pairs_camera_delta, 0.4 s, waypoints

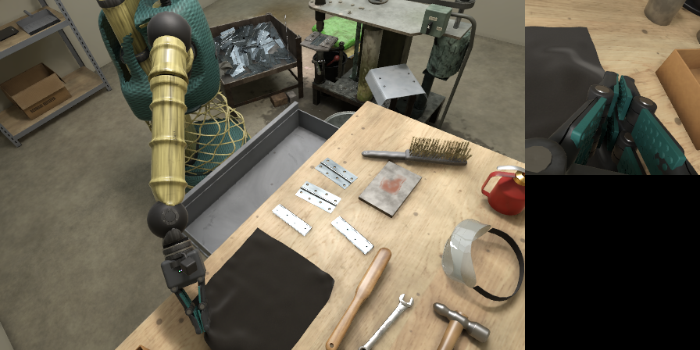R -130 312 704, 34 94 -9, -93 32 -15, 2. Camera 1673, -13 -62 -77

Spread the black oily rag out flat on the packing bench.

position x=+1 y=+7 z=+6 rotation rx=+0.1 ry=+0.4 rz=-0.1 grip=+16
